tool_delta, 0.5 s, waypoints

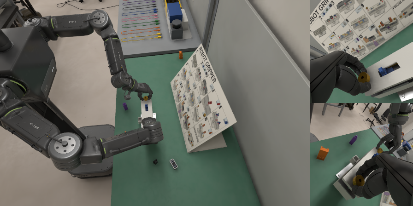R -86 785 368, -1 100 0, -28 0 96, 20, tips 13 23 105, 20 55 105, 5 55 106, -8 33 55, -18 33 50. L -103 785 564, 0 100 0, -96 0 -29, 20, tips 13 -23 105, 20 -56 105, 6 -56 105, -8 -34 55, -18 -33 50. Base. Camera 912, -5 83 56, 100 7 0

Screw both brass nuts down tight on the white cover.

R500499500501500606482t501515495i499493497m500493496r500500496l501500497 L500500500500500606482t501483495i498507498m499509496r500500496l501500497 B500500500
